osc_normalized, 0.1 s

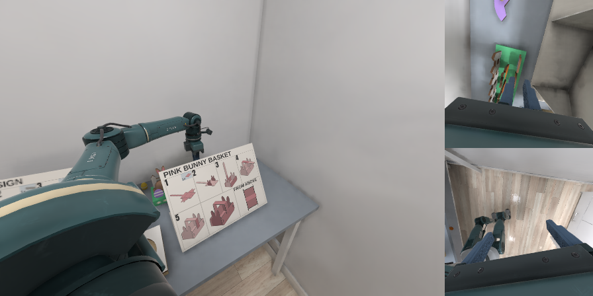R 274 -395 418, 0 0 -100, 0 -100 0, 110. L 456 543 177, 0 0 -100, -35 -94 0, 19. Base. Head 41 30. Camera 97 60 591, 65 57 -50, 66 -75 0

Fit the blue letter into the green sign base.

[0.000, 0.000, 0.000, 0.000, 0.000, 0.000, -1.00, -0.090, -0.011, 0.097, 0.000, 0.000, 0.000, 0.66, 0.000, 0.000, 0.000, 0.000, 0.000]
